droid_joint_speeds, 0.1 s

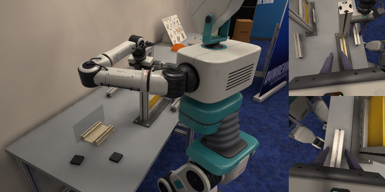R joints 38 41 -51 120 -106 94 -50, 332 -104 18, -14 33 -93, 92 40 0, 66. L joints 92 46 -78 120 -86 80 10, 416 86 194, 15 -33 -93, -90 -43 0, 31. Torso joints 303. Base. Camera -417 710 682, 70 -52 -49, -60 -80 -1

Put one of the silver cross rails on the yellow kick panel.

[0.00, 0.00, 0.00, 0.00, 0.00, 0.00, 0.00, 0.48, -0.03, 0.60, 0.21, -0.11, 0.28, 0.12, -0.69, 0.76, 0.000, 0.000, 0.000, 0.00]
